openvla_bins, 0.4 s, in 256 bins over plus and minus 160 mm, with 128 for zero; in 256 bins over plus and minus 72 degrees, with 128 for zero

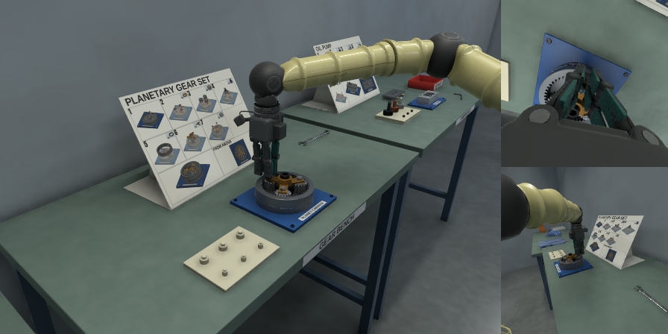R 40 4 1011, 0 90 44, 57 -36 74, 12. Base. Camera 530, 0 -90 -44

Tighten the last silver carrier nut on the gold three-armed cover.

138 126 133 128 200 163 0 128 128 128
